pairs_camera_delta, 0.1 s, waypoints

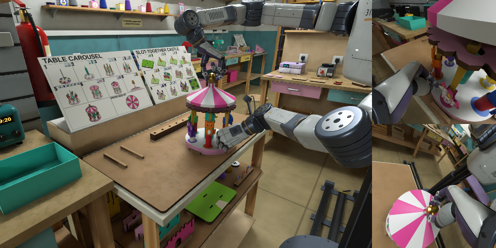R 105 -183 876, -1 92 39, 100 -2 5, 21, tips 15 25 124, 23 62 125, 6 62 125, -10 41 66, -22 39 59. L 135 79 893, -22 53 82, 93 -13 34, 0, tips 9 -51 121, 19 -44 123, 6 -46 63, -10 -43 56, -22 -42 51. Base. Camera 471, 0 -92 -39

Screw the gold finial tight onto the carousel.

R: position x=+0 y=+0 z=+0 rotation rx=+0.1 ry=+26.3 rz=+11.2 grip=-16 thumb thumb_x=+2 thumb_y=+22 thumb_z=-6 index index_x=-1 index_y=-12 index_z=-4 middle middle_x=+0 middle_y=-10 middle_z=-4 ring ring_x=+0 ring_y=+0 ring_z=-6 little little_x=+2 little_y=+1 little_z=-4 | L: position x=+0 y=+6 z=+2 rotation rx=-0.2 ry=+0.1 rz=-0.4 thumb thumb_x=+7 thumb_y=-7 thumb_z=-2 index index_x=+1 index_y=+8 index_z=-4 middle middle_x=+0 middle_y=+1 middle_z=+1 ring ring_x=+0 ring_y=+1 ring_z=+1 little little_x=+0 little_y=+0 little_z=+0 | base forward=+0 left=+1 turn_left=+0.0
